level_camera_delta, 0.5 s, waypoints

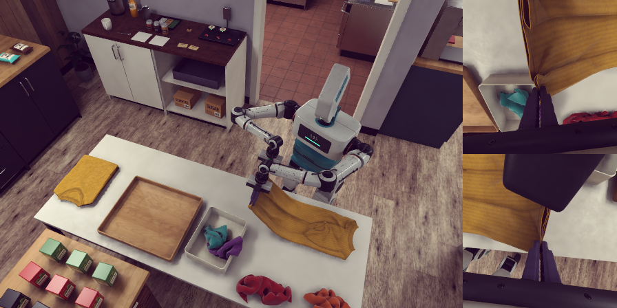R 185 1528 1106, -17 98 -12, -92 -12 37, 4. L 108 1529 917, -22 94 -25, 92 12 -37, 4. Base. Camera 1721, 0 77 64, 100 1 0

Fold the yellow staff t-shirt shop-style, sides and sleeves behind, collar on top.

R486457505503500509497 L486456505502500508497 B500500500
